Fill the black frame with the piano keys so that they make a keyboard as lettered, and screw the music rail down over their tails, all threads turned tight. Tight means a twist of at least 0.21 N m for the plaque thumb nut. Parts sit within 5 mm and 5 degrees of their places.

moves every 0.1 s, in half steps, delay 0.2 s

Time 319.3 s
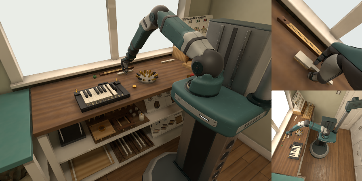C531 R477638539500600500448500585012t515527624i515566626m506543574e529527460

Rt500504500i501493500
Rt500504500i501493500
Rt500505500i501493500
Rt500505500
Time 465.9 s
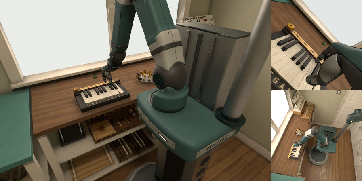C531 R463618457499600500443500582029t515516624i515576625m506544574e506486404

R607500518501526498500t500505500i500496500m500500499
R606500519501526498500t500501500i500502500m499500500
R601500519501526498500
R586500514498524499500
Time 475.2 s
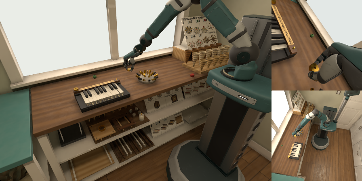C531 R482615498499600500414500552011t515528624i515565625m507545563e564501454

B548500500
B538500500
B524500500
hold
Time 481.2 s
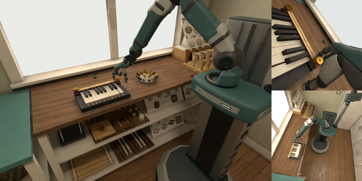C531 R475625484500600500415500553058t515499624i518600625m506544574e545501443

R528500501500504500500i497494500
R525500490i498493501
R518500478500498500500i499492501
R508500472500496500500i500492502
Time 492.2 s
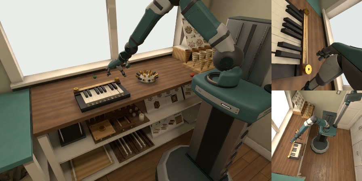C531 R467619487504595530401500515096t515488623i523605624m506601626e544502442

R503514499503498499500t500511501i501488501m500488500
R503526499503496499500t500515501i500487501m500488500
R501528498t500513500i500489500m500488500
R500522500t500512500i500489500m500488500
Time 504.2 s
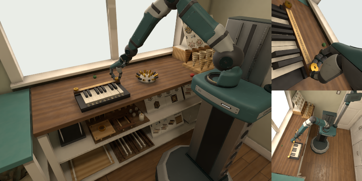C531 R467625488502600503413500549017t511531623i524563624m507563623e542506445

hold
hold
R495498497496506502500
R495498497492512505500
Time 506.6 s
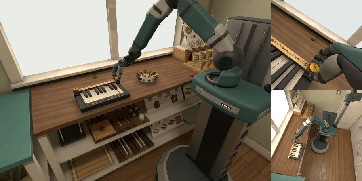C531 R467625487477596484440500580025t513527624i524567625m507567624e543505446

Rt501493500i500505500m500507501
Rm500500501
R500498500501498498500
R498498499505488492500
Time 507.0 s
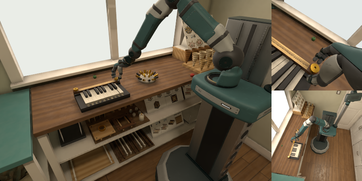C531 R467625487477596484440500580044t515517624i524575625m506577625e543505446

R497498498511478486500
R496500500514472485500
R497500498515472484500
R497498498516472486500
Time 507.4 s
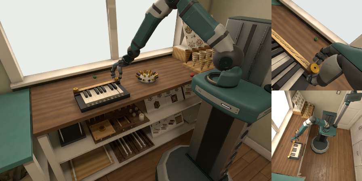C531 R467625487488599488430500571042t515518624i524575625m506575625e543505446

R498498496516472486500
R498500496516472489500
R498500496516472489500
R498500496518472490500
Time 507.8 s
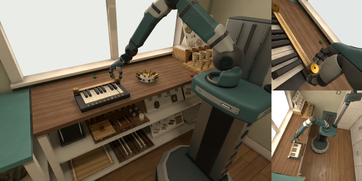C531 R467625487499600499416500554042t515518624i524575625m506575625e542506445

R498500496517472492500
R499500497519472493500
R499500497519472493500
R500500496520472494500
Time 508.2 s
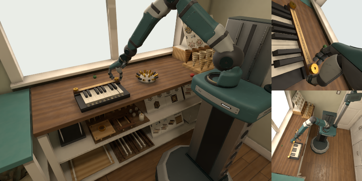C531 R467625487505599513406500535042t515518624i524575625m506575625e541506444

R502502494520472494500t500506501i500495501m500494500
R500502496517480496500t500512501i500488501m500488500
R499500497510488499500i499500500m500488500
R500500496503496499500t500512500m500488500
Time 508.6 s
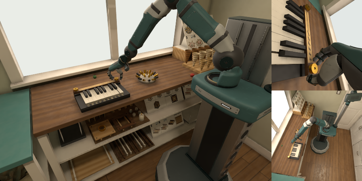C531 R466625487505596528401500516035t515522625i524574627m506570626e541505443

R502500497498502499500t500500499m500494499
R500500500490512501500t501507498i500491499m500497498
R499500502483522504500t503522492i499483497m499489494
R501500503481526504500t505536485i498477494m499483491
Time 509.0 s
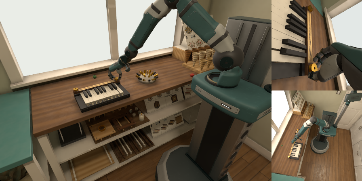C531 R467625487505596527402500518027t514526625i523574626m506563626e541505443

R501500503481526504500t505540482i498478493m499481491
R499498502482526505500t505537483
R501498503484526507500t505537483i499487496m498479490
R501500503483526508500i499488496
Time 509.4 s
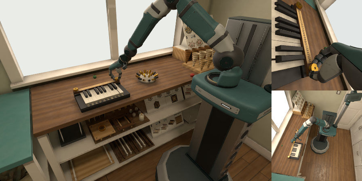C531 R467625487505599512407500536018t514530624i523563624m507564625e541506444

R501500503486524508500
R500500504491514504500
R498500503496506502500
hold
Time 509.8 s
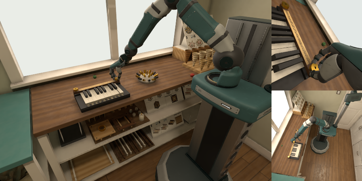C531 R467625487501600501414501550015t513531624i524562624m501560624e542506445

hold
R496500502499502502500t507535483i497487495
R496498502496506502500
R498498503495508504500
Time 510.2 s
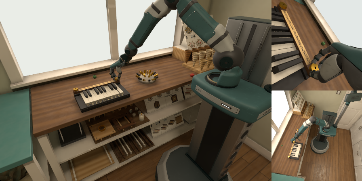C531 R467625487501600501414500552015t513531624i525562624m501560624e542506445

R498500503495510504500
R498500503495510504500
R498500503495510504500
R498500503495510504500
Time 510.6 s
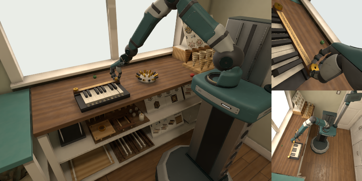C531 R467625487498600497418500557014t513532623i524562624m501560624e542506445

R498500503495510504500
R498500503495510504500i497486494
R498500503495510504500
R498500503494510506500
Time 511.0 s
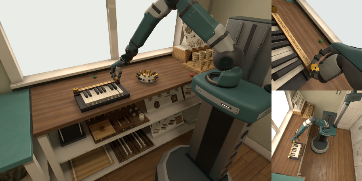C531 R467625487495600493422500563014t512532623i524562624m501560624e542506445

R499500502496510507500
R499500502494510506500m504482490
R499500502495510504500
R498500503495510504500i496485494m505481490
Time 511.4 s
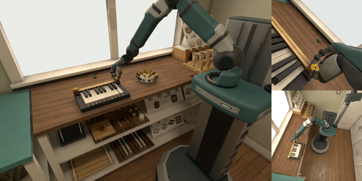C531 R467625487491599490427500568014t512532623i524562624m500560624e542505445

R498500503496510507500
R499500502496510507500
R497498498494510506500i497482493m498485493
R496498495496510507500
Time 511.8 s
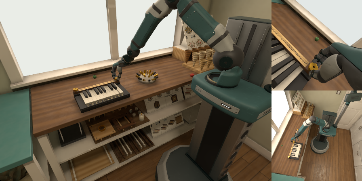C531 R467625488486598487432500573017t516531624i523565624m509561624e543506446

R496498495496508507500
R498500499496508507500
R498500499496508507500t504527489i498486495m500488494
R497500498497506505500t502510498i499495499m500496499
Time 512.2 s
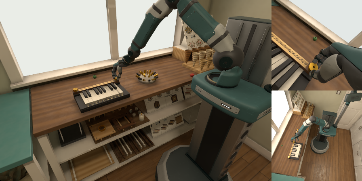C531 R467625488481597485437500578016t514531624i523565624m505561624e543505446

R497500498t501499500i500501500m500501500
R498500496499502502500t501497500i500503500m500503500
R499500497499502502500t501496500i500505500m500505500
Rt502487500i501514500m501513500
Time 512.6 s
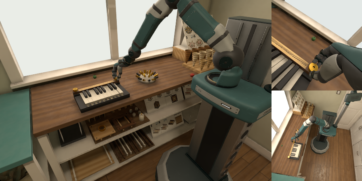C531 R467625487478596483440500580021t513529624i523567625m505563625e543505446

Ri501512500m501514500
Rt501492500i501505500m501509500
Rt500498500i501498500m500502500
R498500499501498498500i500496501m500499501
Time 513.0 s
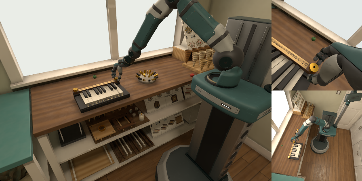C531 R467625487478596483440500580045t515518624i523579625m506577625e543505446

R494500498507488493500
R492498497511476486500
R493498496515472484500
R495500497516472486500
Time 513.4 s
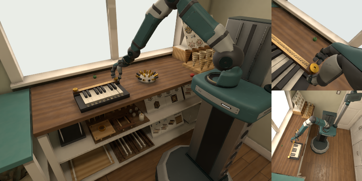C531 R466625487485598486433500574042t515518624i523575626m506576626e542506446

R497500498516472486500
R498500496516472486500
R498500496516472489500
R498500496516472489500
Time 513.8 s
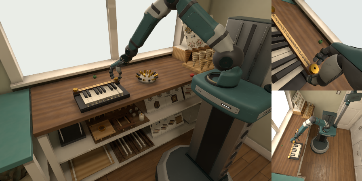C531 R466625487497600496419500558042t515518624i523575626m506576626e542506445

R498500496518472490500
R498500496517472492500
R500500496519472493500
R500500496519472493500
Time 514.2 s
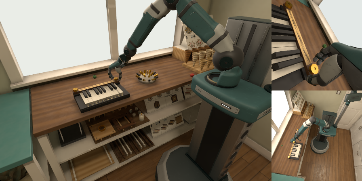C531 R466625487504599510408500539042t515518624i523575626m506576626e541506444

R500500496520472494500
R499500494519472496500t500505501i500493500m500494500
R500500496515480498500t500511501i500487500m500488500
R501500498510488499500t500511500i500490500m500487500
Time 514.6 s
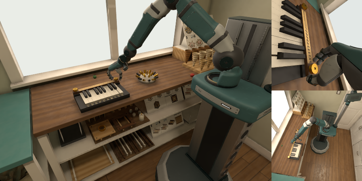C531 R466625487505597526402500519041t515519624i523574626m506575626e541506443

Rt500512500i500500499m500488500
R502502497498502499500t501504499i500493498m500500499
R501502498493508500500t502515495i499486496m500497497
R498500499487514501500t503528488i498477494m499490493
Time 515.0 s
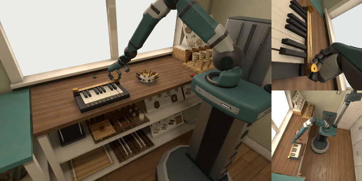C531 R466625487504595530401500514026t515527625i523573626m506563626e541506443

R498500499485518502500t505537483i498474492m499485492
R499498497486518503500i498476492m499487494
R498498496486516503500t505536484i498476492m500487495
R496498495486516503500
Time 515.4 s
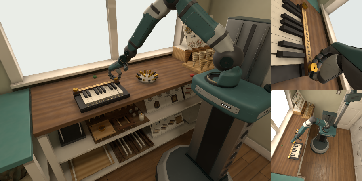C531 R466625488505598521403500526019t515530624i524568626m506561623e541506444

R496498495488516504500
R498498496488516504500t506536483m499487494
R498498496488518504500
R498498496488518504500i497484494
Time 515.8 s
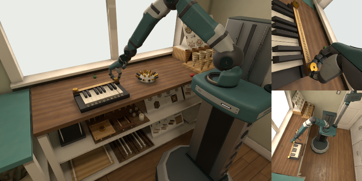C531 R466625488504599512407499537017t512530624i524563625m507561624e541506444

R498498496488518504500
R498498496488516504500
R499498497493512503500t512536483i498484494m499485493
hold
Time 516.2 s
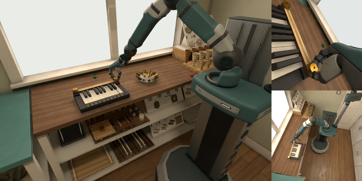C531 R466625487502600503412500548017t509531623i523563625m507562623e541506445

hold
R498498496496506502500
R498498496493510503500
R498498496493510503500t514536483
